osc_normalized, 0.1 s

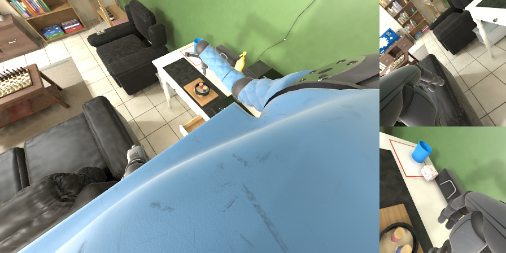R 546 -536 999, -10 -6 -99, 50 -87 0, 44, tips 17 17 123, 26 77 124, 6 77 125, -13 40 67. L 292 50 969, -1 0 -100, -100 0 1, 96, tips 17 13 122, 29 -106 123, 6 -107 125, -18 -107 121. Camera 67 -39 1569, 35 -26 -90, -60 -80 0

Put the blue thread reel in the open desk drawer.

[-0.001, 0.001, -0.051, 0.000, 0.000, 0.000, 0.08, 0.000, 0.000, 0.000, 0.000, 0.000, 0.000, 0.000, 0.000, 0.000, 0.000, 0.000, 0.000, -0.001, -0.001, -0.053, 0.000, 0.000, 0.000, -1.00, 0.000, 0.000, 0.000, 0.000, 0.000, 0.000, 0.000, 0.000, 0.000, 0.000, 0.000, 0.000]
